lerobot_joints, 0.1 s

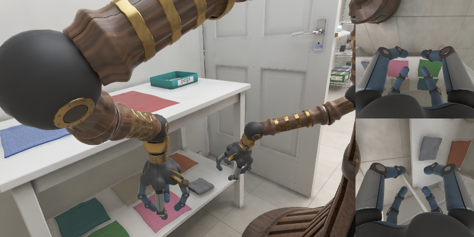R joints -67 -20 26 96 -12 -58 95, 480 -104 417, 45 0 -89, 62 -72 32, 72, tips 0 -46 179, 46 0 179, 0 46 179, -46 0 179. L joints 82 72 -138 120 46 -62 11, 387 375 565, 0 0 -100, -70 71 0, 54, tips 0 37 179, 37 0 179, 0 -37 179, -37 0 179. Torso joints 253. Camera -124 718 1107, 71 -60 -36, -67 -74 -9
{"right_j1.pos": -67.2, "right_j2.pos": -20.3, "right_j3.pos": 25.7, "right_j4.pos": 96.0, "right_j5.pos": -11.7, "right_j6.pos": -58.4, "right_j7.pos": 94.7, "right_grip.pos": 37, "right_thumb_x.pos": 0.0, "right_thumb_y.pos": -45.9, "right_thumb_z.pos": 179.0, "right_index_x.pos": 45.8, "right_index_y.pos": 0.2, "right_index_z.pos": 179.0, "right_middle_x.pos": 0.1, "right_middle_y.pos": 46.1, "right_middle_z.pos": 178.8, "right_ring_x.pos": -45.7, "right_ring_y.pos": 0.3, "right_ring_z.pos": 178.7, "left_j1.pos": 82.3, "left_j2.pos": 72.4, "left_j3.pos": -137.7, "left_j4.pos": 119.6, "left_j5.pos": 46.0, "left_j6.pos": -62.3, "left_j7.pos": 11.1, "left_grip.pos": 28, "left_thumb_x.pos": 0.0, "left_thumb_y.pos": 36.7, "left_thumb_z.pos": 178.6, "left_index_x.pos": 37.2, "left_index_y.pos": 0.2, "left_index_z.pos": 179.0, "left_middle_x.pos": 0.2, "left_middle_y.pos": -37.3, "left_middle_z.pos": 178.7, "left_ring_x.pos": -37.0, "left_ring_y.pos": -0.2, "left_ring_z.pos": 178.9, "t1.pos": 252.6}

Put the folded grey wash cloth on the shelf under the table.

{"done": true}
